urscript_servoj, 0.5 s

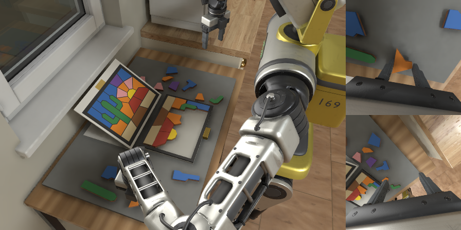R joints 63 87 -66 132 -93 88 -105, 300 -329 201, 0 0 -100, -50 -87 0, 81. L joints 57 72 -87 113 -111 68 -44, 344 326 47, 0 0 -100, -100 -3 0, 49. Torso joints 472. Base. Camera 132 637 839, 22 -63 -75, -94 -33 0
servoj([1.1032, 1.5243, -1.1581, 2.3109, -1.6186, 1.5445, -1.8338]) # right
rq_move(67) # right
servoj([0.9997, 1.2632, -1.5160, 1.9765, -1.9372, 1.1955, -0.7618]) # left
rq_move(142) # left
set_torso([0.472])
set_base([0.000, 0.000, 0.0000])

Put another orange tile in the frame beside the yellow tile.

servoj([1.0963, 1.5240, -1.1641, 2.3103, -1.6277, 1.5352, -1.8337]) # right
servoj([1.0208, 1.1737, -1.5020, 2.0673, -1.9758, 1.2907, -0.2959]) # left
rq_move(148) # left
set_torso([0.475])
set_base([0.000, 0.000, -0.0001])
